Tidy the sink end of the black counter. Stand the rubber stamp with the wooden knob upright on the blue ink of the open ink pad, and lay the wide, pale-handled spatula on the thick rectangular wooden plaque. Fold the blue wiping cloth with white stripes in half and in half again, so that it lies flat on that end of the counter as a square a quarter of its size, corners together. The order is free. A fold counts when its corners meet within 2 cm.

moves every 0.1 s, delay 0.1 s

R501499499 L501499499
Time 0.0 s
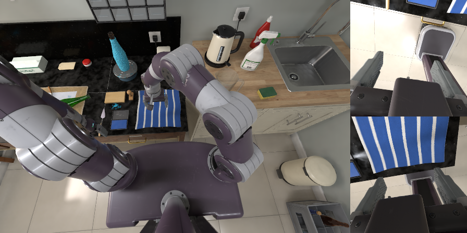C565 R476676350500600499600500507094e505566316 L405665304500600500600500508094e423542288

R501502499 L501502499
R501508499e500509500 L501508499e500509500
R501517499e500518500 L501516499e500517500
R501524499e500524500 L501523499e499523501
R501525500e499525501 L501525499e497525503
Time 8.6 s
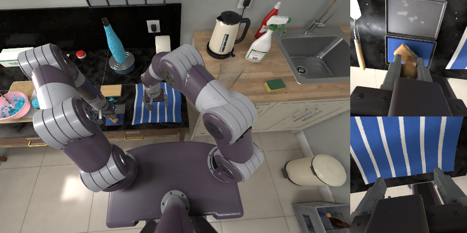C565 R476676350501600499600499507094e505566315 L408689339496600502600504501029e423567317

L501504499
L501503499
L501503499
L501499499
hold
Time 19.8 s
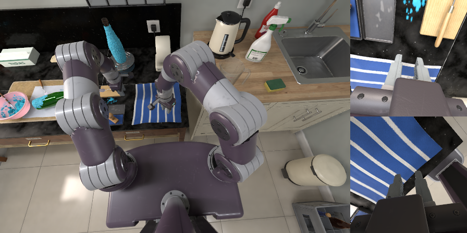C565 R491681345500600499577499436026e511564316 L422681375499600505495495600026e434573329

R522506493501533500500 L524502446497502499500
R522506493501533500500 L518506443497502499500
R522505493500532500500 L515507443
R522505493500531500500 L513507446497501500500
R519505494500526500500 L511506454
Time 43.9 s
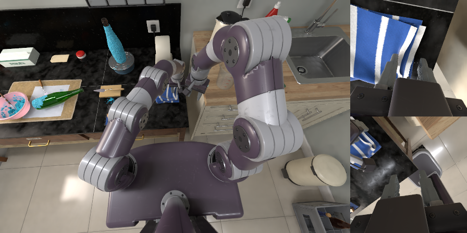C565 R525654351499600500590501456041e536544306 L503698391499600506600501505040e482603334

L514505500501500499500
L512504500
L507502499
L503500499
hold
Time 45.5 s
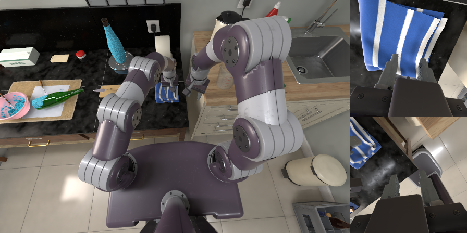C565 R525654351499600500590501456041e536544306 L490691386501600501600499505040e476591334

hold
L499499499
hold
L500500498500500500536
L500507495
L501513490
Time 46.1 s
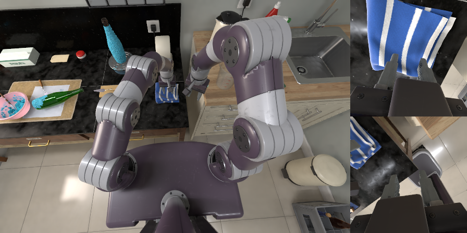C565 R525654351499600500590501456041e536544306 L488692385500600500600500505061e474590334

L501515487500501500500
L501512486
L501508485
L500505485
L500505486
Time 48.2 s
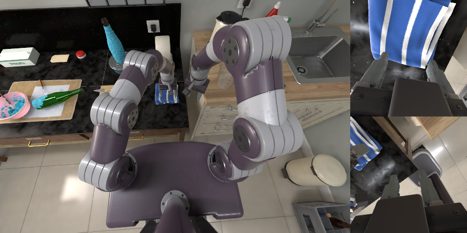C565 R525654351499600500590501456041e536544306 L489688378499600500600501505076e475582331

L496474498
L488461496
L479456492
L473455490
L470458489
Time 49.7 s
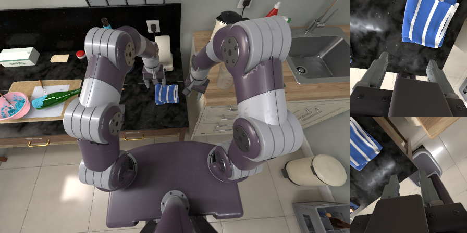C565 R525654351499600500590501456041e536544306 L474659373500600500600500505076e464558320

hold
hold
hold
hold
hold
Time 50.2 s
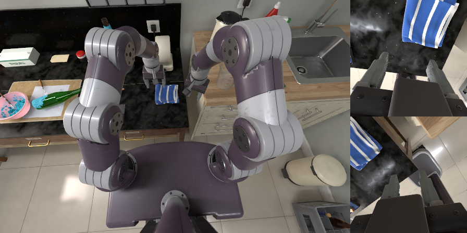C565 R525654351499600500590501456041e536544306 L474659373500600500600500505076e464558320

done
